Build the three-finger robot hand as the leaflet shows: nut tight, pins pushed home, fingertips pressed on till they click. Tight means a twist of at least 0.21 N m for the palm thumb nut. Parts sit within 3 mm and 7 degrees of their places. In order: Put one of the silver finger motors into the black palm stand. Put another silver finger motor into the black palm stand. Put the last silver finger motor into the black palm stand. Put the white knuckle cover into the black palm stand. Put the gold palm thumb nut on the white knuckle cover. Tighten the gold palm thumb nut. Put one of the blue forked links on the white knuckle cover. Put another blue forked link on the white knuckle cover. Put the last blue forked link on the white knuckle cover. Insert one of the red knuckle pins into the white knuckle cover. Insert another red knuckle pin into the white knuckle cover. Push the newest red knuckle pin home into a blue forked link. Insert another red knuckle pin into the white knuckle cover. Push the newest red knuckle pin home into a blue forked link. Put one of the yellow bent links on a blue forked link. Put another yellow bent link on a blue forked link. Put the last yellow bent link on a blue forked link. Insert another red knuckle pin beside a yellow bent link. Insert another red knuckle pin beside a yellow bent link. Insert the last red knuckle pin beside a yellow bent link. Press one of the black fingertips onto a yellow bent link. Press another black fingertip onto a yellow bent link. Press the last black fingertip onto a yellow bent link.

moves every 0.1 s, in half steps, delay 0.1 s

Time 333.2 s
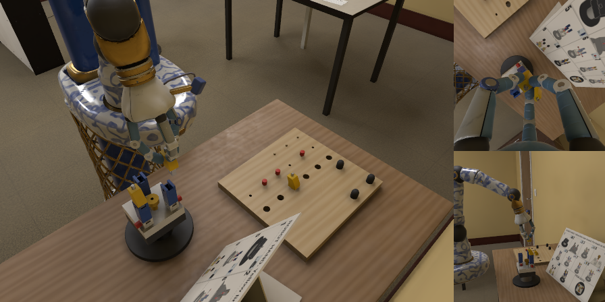C545 R470617361521596479458490410012t500482646i507504643m486508646e430527444

R495518498t500512495i500499500m509487493
hold
hold
Rt500513494
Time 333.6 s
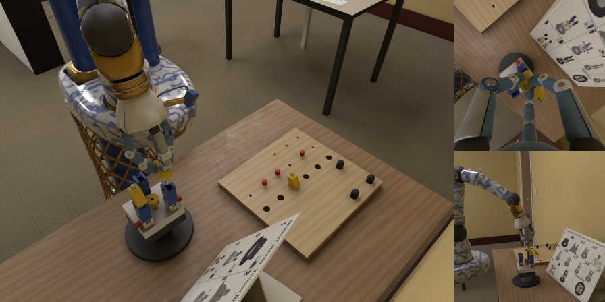C545 R468622360521596479458489410013t500481647i508504643m486508647e429527442

R500500500
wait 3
R500500500
R500504500499496498500
R497508499498494496500
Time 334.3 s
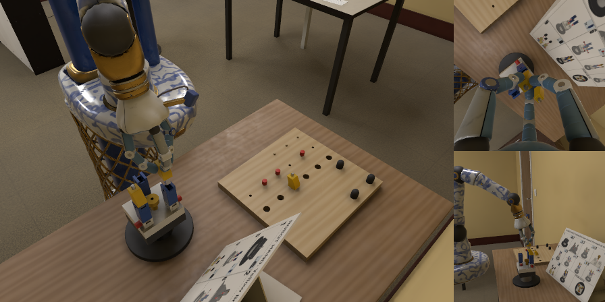C545 R468622360520596479458489410013t500482647i508504643m486508647e429527442

R497510499498492496500
R499508498
R500508500499498498500
R500508500
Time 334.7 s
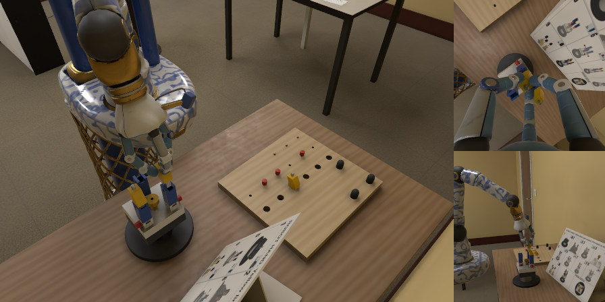C545 R468624360523595479462489408013t500482647i508504643m486508647e429527441

R500510500
R500510500t500514493i500499500
R500510500
R500510500
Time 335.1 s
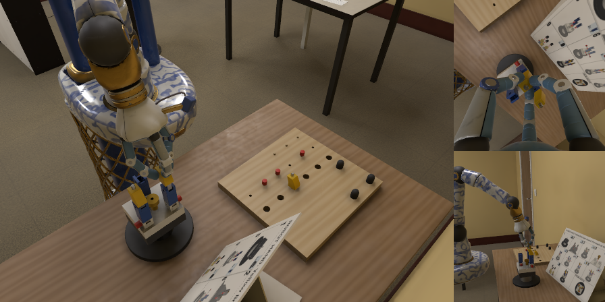C545 R468626360524595479462489408013t500482647i508504644m486508647e428527440

R500510500e491502491
R500510500m511486492
R500508500
R503506501t500507497m506493496
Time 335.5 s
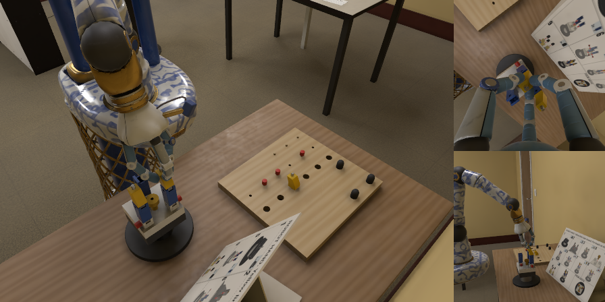C545 R468628360524595479462489408013t500482646i508504644m485509647e427528438

R500502500t500500501i499500500m500500501
Rt500499500i501501500m499500500
Rt500498500i502501500m498500500
Rt500498499i503501500m498500499
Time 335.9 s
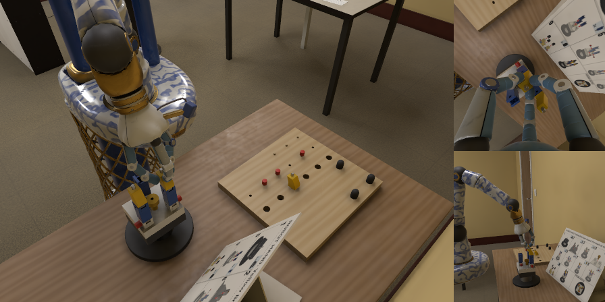C545 R468629360524595479462489408015t500481647i508504644m484510648e427528438

Rt500497499i503502500m497501499
Rt500492500i511506502m492504500
Ri511507502m494503500
R500500500t500496500i510506502
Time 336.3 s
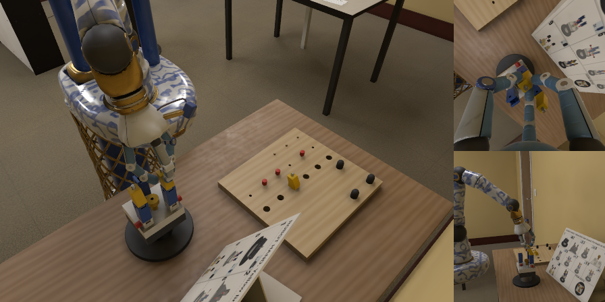C545 R468629360524595479462489408023t500477646i512507644m481511647e427528438

hold
Rt500501500i503502501
hold
hold
R500494500
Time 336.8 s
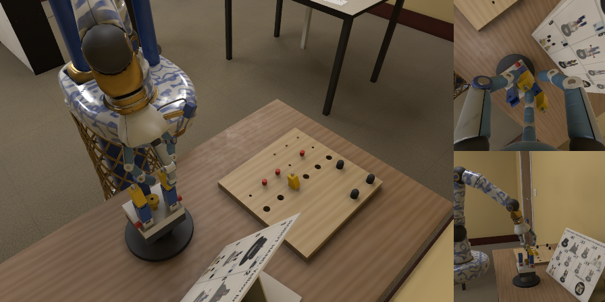C545 R468629360524595479462489408037t500473646i522513646m477513647e427528438

R500486500
R500468500
R505454502499494503500i499500500m501500500
R530452512495474507500t500503499i495497498m505497498
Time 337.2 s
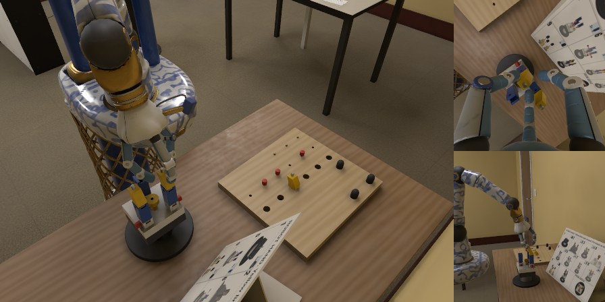C545 R468626360524595479462489408037t500473646i523513647m477513647e428527440

R561460523488450513500t500501500i499500500m501499500
R580478531486436516500
R589496534484428517500i502501501
R592508532484426517500m499501500
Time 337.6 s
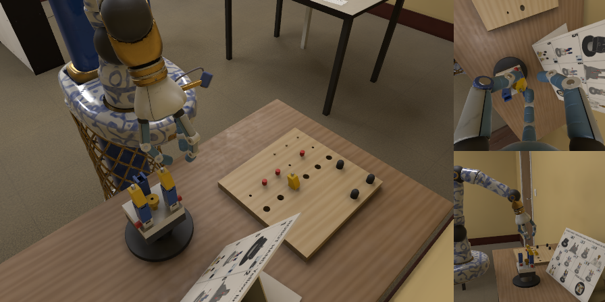C545 R479618364523595479494480402033t500475646i521512646m479512646e430526444

R593512534484426517500
R591518535484426517500
R589522534484426517500
R590528533484426517500
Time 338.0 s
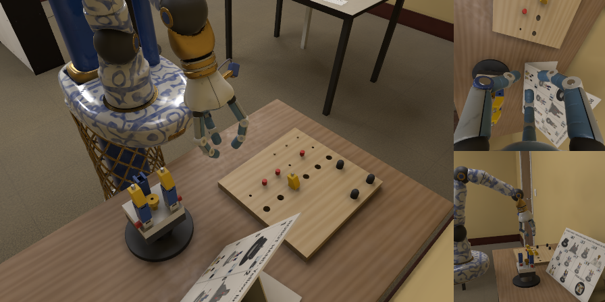C545 R499620372521595479549471418035t500474646i521512647m478513646e433528438

R591532535484426517500e529524437
R591538535484426517500e538530432
R591546535486426516500
R591560535486428516500
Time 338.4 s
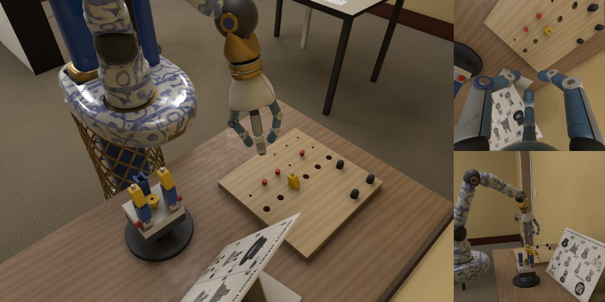C545 R519627379520596479588474461035t500474646i522512647m478513646e439533424

R586574533486432516500
R570586528488442513500
R551590522491456509500
R528578511496476504500
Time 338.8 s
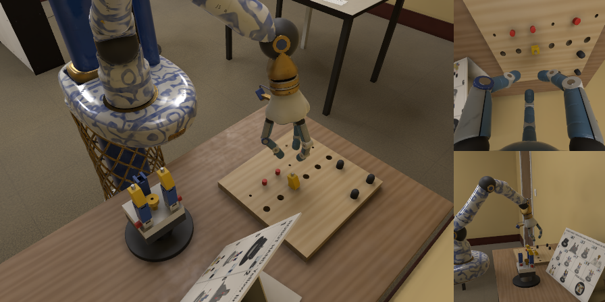C545 R537643387518596480598484511035t500474646i522512647m478513646e454544412

R511560504498492501500
R500538500499498498500
R497520499
hold
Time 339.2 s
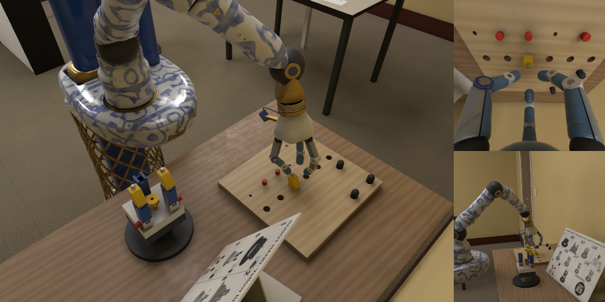C545 R541656388518596480596486523035t500474646i522512647m478513646e462550408

hold
R500500500
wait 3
R498506501
R497516504e504508494
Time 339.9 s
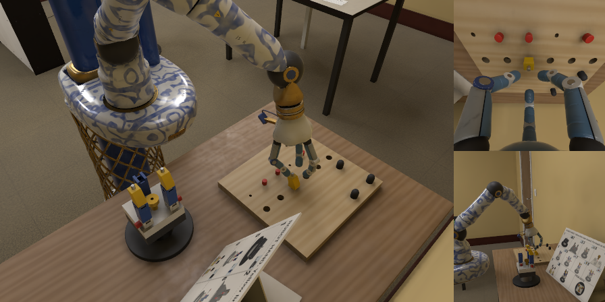C545 R540658388519596480596486523035t500474646i522512647m478513646e462550408

R497530504e509514491
R498538501
R498532501
R498522501
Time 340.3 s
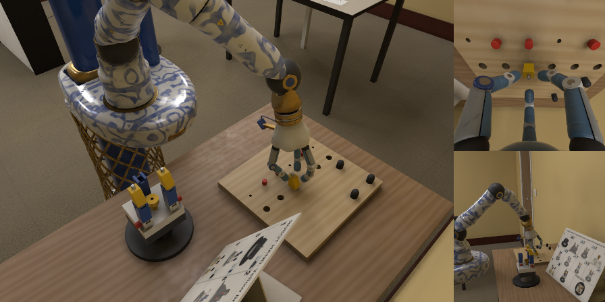C545 R540663389519596480596486523035t500474646i522512647m478513646e464553407

R500512500
R500504500
hold
Rt500502500i498499500m502499500
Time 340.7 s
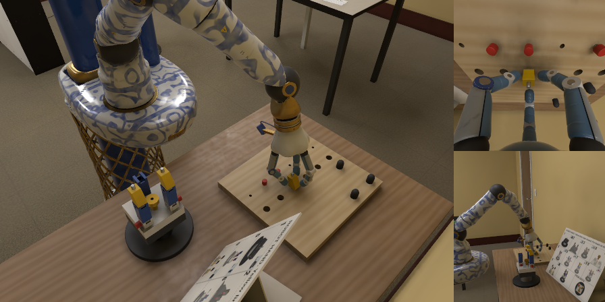C545 R540667389519596480596486523035t500474646i522512647m478513646e466554406

Rt500508500i493496500m507496500
Rt500511500i489494500m510494500
Rt500511500m510494500
Rt500503499i495497498m504498498
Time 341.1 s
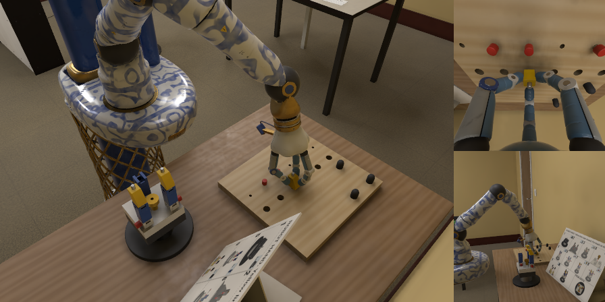C545 R540667389519596480596486523021t500481647i516510648m484509647e466554406

Rt500506495i490492492m507496494
Rt500511493i484488488m512493491
Rt500512493
R500498500t500514494i486488491
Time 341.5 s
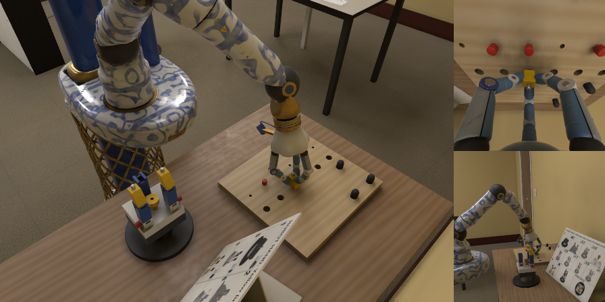C545 R540667389519596480596486523015t500482646i513510645m490506643e466554406

R500494500t500510496i491491495m505498498
R500488500
R500478500i491490494
R500470500
